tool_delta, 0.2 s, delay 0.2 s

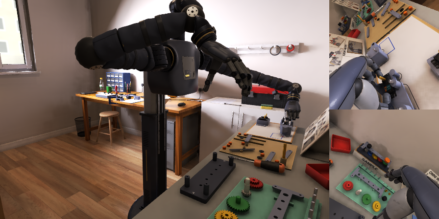R 171 74 574, 0 100 0, 81 0 -59, 96, tips 15 -12 123, 21 106 124, 4 106 125, -13 107 122, -28 104 102. L 710 344 1133, 0 100 -6, 56 5 83, 21, tips 16 -21 107, 17 -71 107, 6 -45 63, -10 -43 56, -22 -42 51. Base. Camera 388, 0 22 97, 100 0 0

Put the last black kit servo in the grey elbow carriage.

R500500500t500500500 L500500501500500500505t498504500i499496500m500500501r500501500l501501500 B500500500
